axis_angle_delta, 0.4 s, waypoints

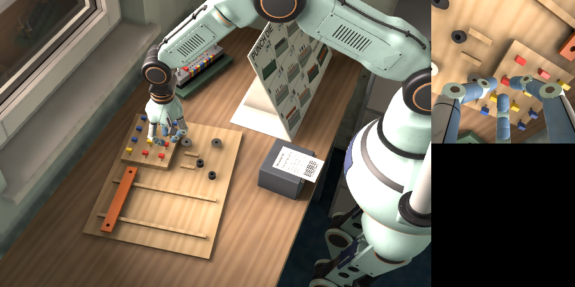R 570 131 76, -1 0 -100, 98 18 -1, 20, tips 0 -18 146, 16 9 146, -16 9 147. Base. Camera 85 963 1149, 25 -61 -75, -92 -40 1

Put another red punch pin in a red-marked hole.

position: -0.1 0.1 -2.1; rotation: 0.83 -0.46 -0.32 0.2; gripper: 2.1; thumb: 0.0 0.0 0.0; index: 0.0 0.0 0.0; middle: 0.0 0.0 0.0
